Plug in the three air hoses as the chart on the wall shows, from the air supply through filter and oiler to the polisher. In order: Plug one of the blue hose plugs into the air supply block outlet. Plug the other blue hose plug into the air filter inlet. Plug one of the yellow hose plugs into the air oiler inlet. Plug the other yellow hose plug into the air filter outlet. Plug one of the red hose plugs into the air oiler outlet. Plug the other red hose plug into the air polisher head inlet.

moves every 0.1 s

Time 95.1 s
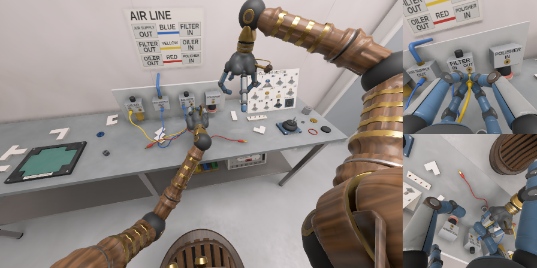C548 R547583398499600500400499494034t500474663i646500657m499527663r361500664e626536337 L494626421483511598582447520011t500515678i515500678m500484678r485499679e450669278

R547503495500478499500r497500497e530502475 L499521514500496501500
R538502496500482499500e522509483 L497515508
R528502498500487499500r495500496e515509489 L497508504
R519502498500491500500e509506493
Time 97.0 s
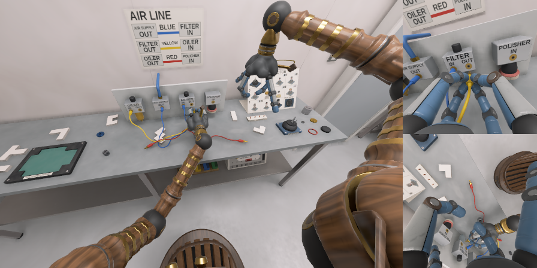C547 R564585397500600500406500467034t500474663i646500657m499527663r357500661e639538326 L492631427481511597582448522011t500515678i515500678m500484678r485499679e450668281

Rr497500497 L494498514
L496498512
L497499509
R499499498 L498498506
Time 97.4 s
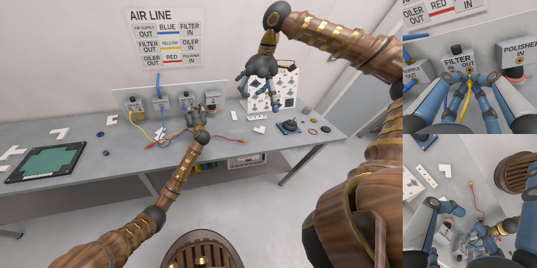C548 R564585396500600500406500467034t500474663i646500657m499527663r355500658e639538326 L491631433481511597582448522011t500515678i515500678m500484678r485499679e450666285

L498498502
hold
hold
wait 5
L499500499
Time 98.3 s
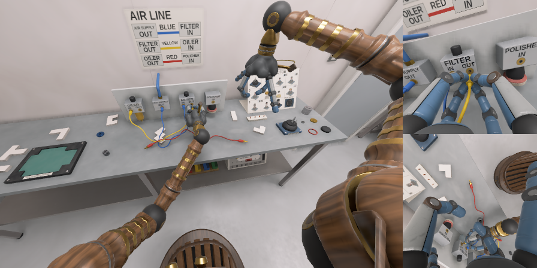C548 R564585396500600500406500467034t500474663i646500657m499527663r354500658e639538326 L490631433481511598582448522011t500514678i515500678m500484678r485499679e450666285

L499500501
L499500502
L498499502
L498499502
